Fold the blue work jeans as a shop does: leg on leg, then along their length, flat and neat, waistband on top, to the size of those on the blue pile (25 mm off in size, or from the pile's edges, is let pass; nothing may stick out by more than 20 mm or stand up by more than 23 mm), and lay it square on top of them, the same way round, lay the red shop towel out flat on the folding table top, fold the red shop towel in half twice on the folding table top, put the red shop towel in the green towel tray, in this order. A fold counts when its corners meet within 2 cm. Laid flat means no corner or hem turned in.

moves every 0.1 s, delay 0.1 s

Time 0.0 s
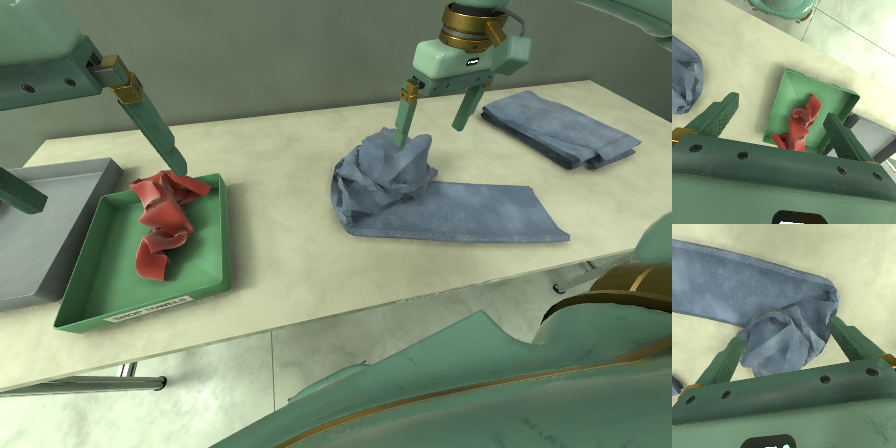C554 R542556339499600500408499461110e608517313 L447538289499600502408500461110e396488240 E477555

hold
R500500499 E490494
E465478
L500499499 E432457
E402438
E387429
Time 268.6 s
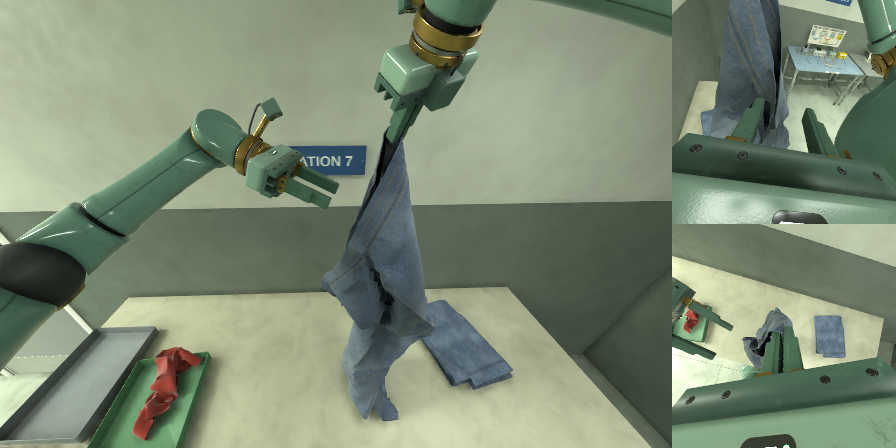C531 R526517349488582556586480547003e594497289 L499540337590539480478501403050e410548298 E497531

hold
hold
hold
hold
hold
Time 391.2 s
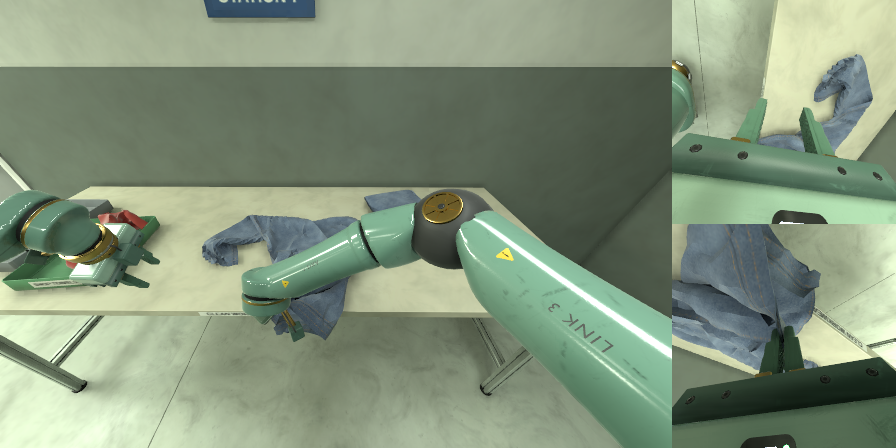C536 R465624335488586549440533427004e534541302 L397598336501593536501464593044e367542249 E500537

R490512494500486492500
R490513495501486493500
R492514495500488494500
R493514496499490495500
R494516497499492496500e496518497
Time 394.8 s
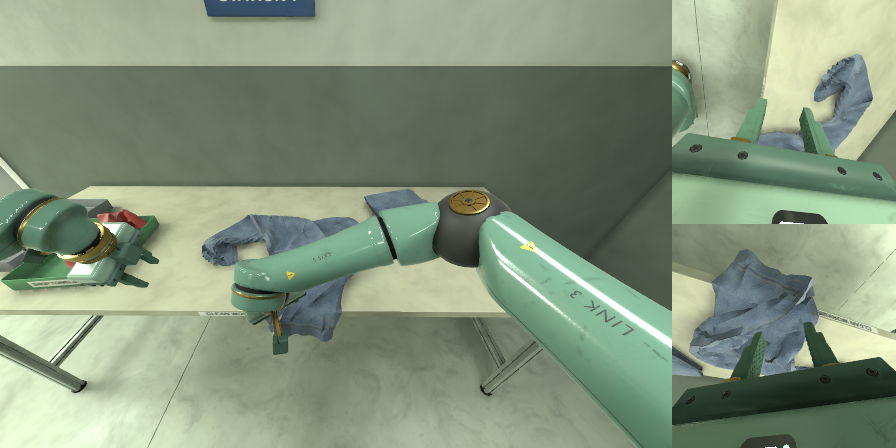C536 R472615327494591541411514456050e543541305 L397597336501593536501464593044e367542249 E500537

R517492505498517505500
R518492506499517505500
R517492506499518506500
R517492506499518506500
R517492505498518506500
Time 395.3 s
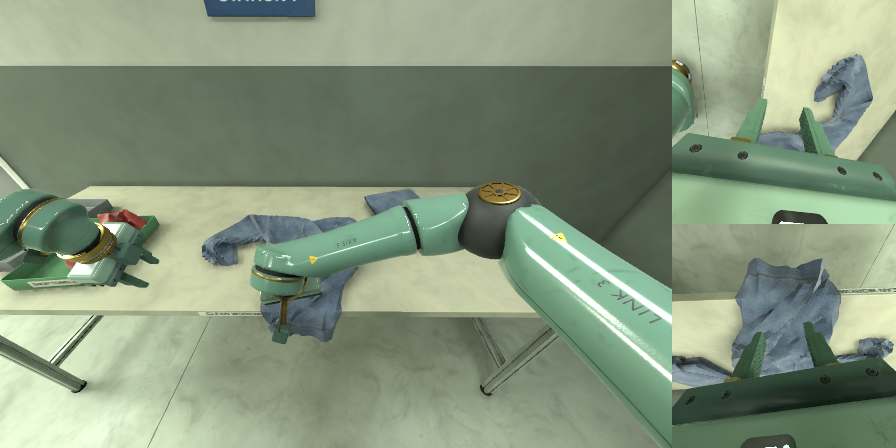C536 R481611331498592540401503487050e552539307 L397597336501593536501464593044e367542249 E500537

R517491504498517506500e518502502
R517491502499517506500
R517491501499518506500
R516492501499518506500
R516492501499517507500
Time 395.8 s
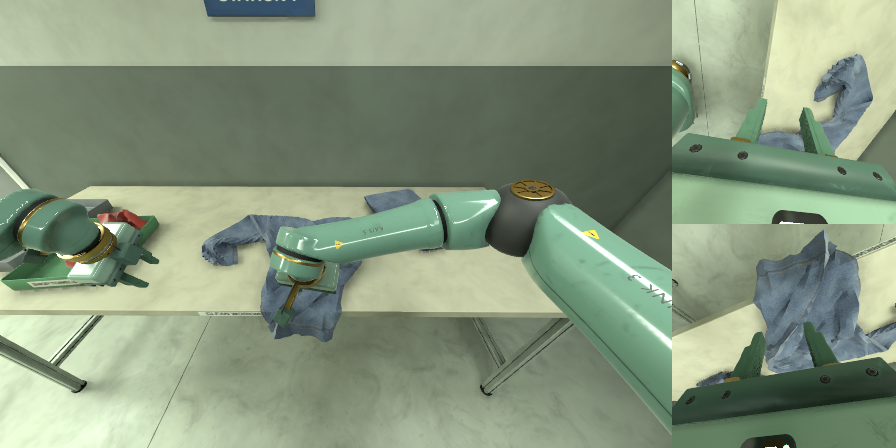C536 R490606332500592538402492519050e561539308 L397597336501593536501464593044e367542249 E500537

R516492502500517507500
R517492502500518506500
R516492502499518506500
R516492502499517507500
R516493502500517507500
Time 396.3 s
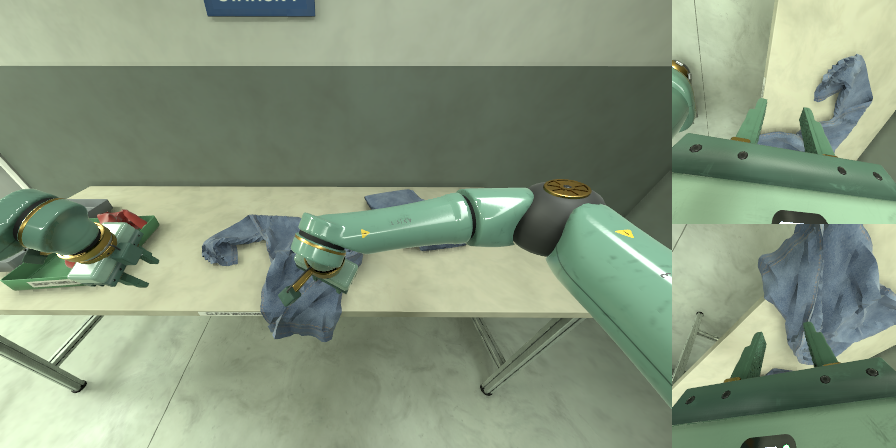C536 R499602333500593537415480549050e570539307 L397597336501593536501464593044e367542249 E500537

R517492502500518507500
R517492502500518506500e516505497
R516493502500517506500
R516493503500517506500
R517493503499517507500
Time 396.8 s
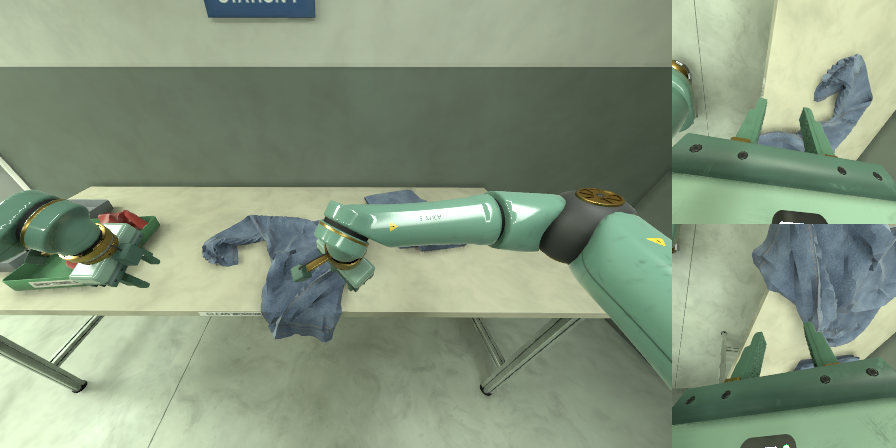C536 R508599335500593537439471573050e579542306 L397598336501593536501464593044e367542249 E500537

R517493503500517507500
R517494502500518507500
R517494501500518506500
R518494501499517506500
R518495501499517507500
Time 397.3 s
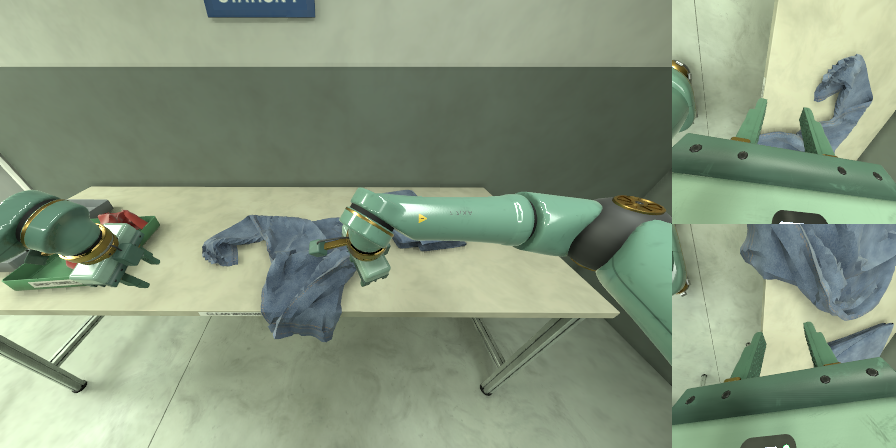C536 R517596336501593536469466589050e588543304 L397598336501593536501464593044e367542249 E500537

R518494502500518507500
R518494502500518506500
R516494501500516506500
R510497500500510504500
hold
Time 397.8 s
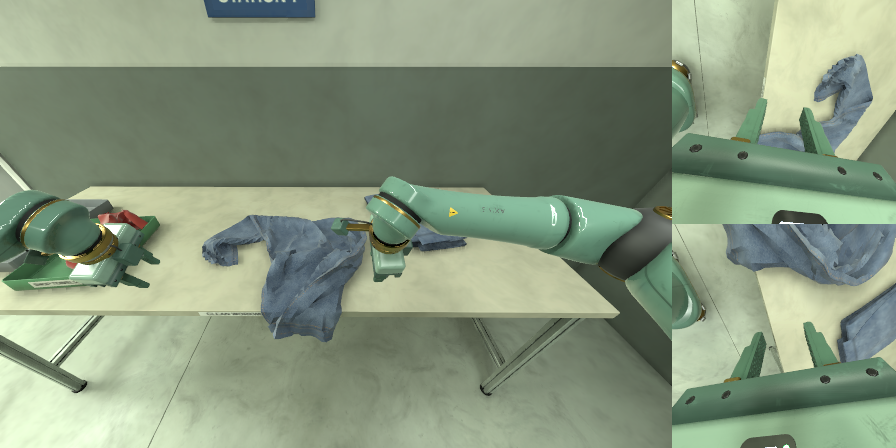C536 R526593337500593535499465593050e595545301 L397598336501593536501464593044e367542249 E500537

hold
hold
B501501500
B503505500
B505510500
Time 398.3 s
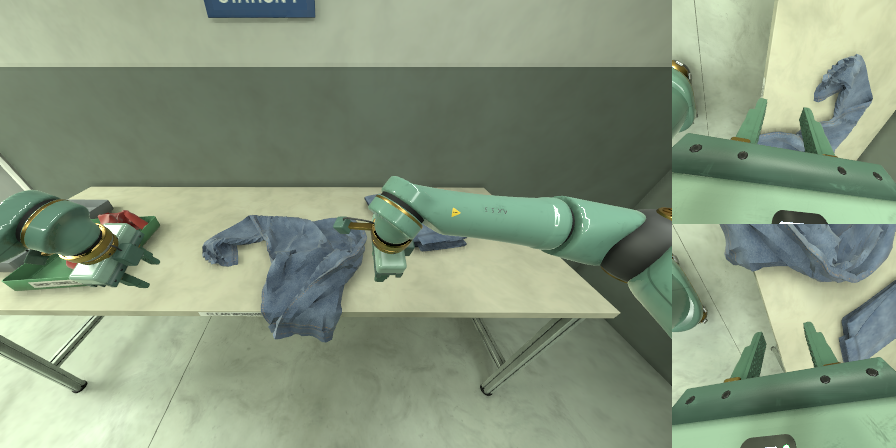C536 R525593337500593536500464593050e595545301 L397598336501593536501464593044e366542249 E500537

B509515500
B512520501
B515525501
B518530500
B520535500
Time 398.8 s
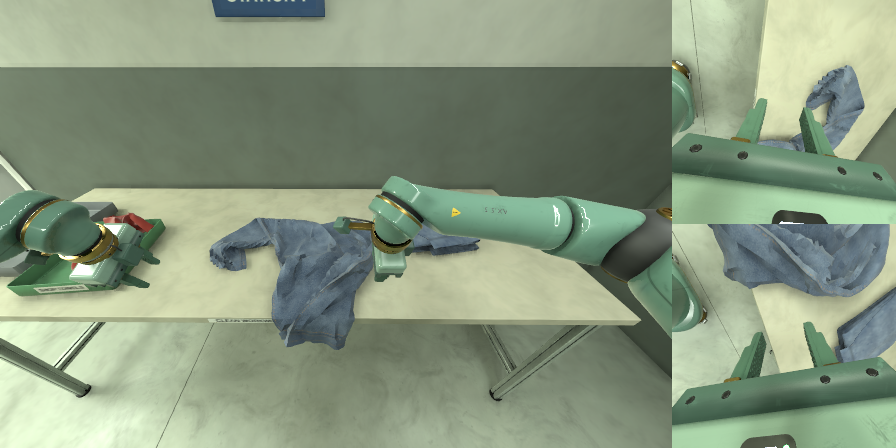C536 R525593337500593536500464593050e595545301 L397598336501593536501464593044e367542249 E500537

R499499500 B522538501
B524541501
B526544501
B527546501
B528547501
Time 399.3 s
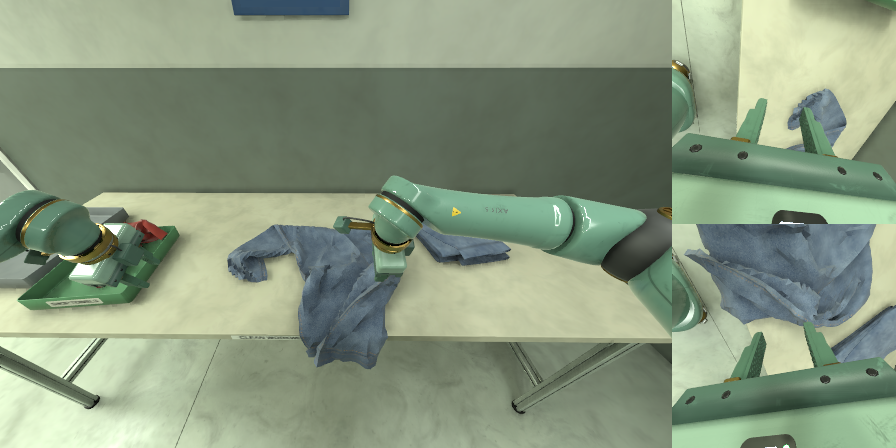C536 R526593337500594535500465594050e595545301 L397598336501593536501464593044e367542249 E500537

B528548501
B528548501
B528547501
B528547501
B527545501
